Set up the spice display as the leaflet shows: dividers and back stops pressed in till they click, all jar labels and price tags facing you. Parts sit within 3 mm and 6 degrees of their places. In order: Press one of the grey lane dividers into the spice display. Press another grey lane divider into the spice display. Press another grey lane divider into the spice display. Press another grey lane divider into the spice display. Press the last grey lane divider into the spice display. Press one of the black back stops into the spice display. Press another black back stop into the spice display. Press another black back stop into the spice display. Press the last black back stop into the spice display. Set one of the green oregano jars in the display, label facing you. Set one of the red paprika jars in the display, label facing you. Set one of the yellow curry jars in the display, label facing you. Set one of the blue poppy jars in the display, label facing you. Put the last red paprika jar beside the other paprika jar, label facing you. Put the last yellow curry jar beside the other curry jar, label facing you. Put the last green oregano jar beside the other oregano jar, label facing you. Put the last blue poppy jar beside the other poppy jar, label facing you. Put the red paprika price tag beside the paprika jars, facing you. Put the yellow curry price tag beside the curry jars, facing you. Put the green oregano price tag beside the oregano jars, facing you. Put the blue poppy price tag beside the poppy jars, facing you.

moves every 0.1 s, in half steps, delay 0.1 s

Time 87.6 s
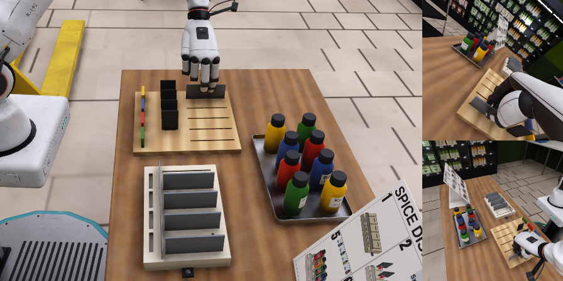C541 R509688528500600495514495401000t521556676i533576678m508575678r486558586l470557577e430580502

R499496498r500501496l500501497
R498488497
R498478497r499501497l500501497
R498468497
R499460498r499502498
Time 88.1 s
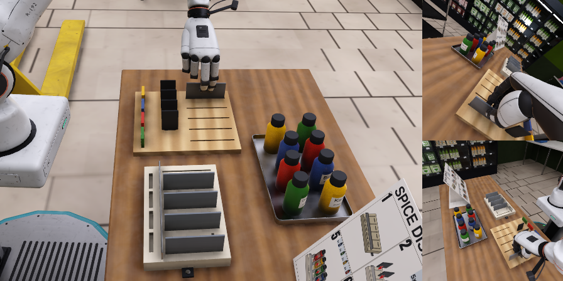C541 R509685528500600495514495401000t521556676i533576678m508575678r486559581l469559573e429579501

R499450498
R498442497
R495436484
R494436465
R491454440
